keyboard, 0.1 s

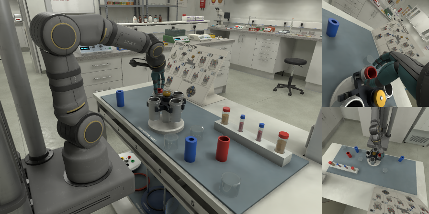R -9 308 853, 1 100 0, 27 0 96, 46, tips 13 10 105, 18 68 106, 3 68 105. Base. Camera 462, 0 42 91, 100 -1 0

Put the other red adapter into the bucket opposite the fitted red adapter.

> z5
